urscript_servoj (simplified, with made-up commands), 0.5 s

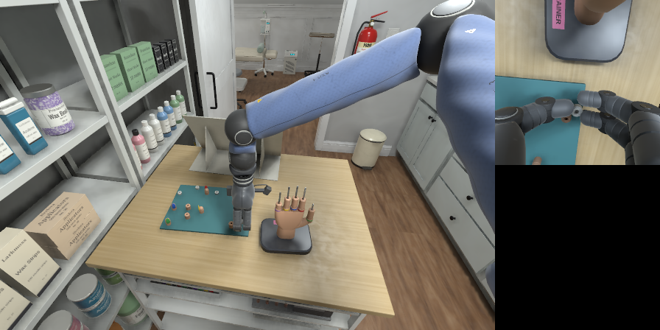R joints 108 18 -120 114 -61 10 7, 638 -6 939, -6 0 -100, -99 8 6, 6, tips 0 -16 158, 15 9 158, -15 15 161. Torso joints 740. Camera 145 -6 1569, 79 -2 -62, -3 -100 0
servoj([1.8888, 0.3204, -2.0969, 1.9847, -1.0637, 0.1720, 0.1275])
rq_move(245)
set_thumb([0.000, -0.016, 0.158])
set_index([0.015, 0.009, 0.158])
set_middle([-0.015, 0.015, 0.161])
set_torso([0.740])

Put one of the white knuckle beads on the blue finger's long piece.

servoj([2.0483, 0.3951, -2.0349, 2.0533, -1.1303, 0.3223, 0.1590])
rq_move(255)
set_thumb([0.000, -0.013, 0.157])
set_index([0.015, 0.010, 0.158])
set_middle([-0.015, 0.010, 0.159])
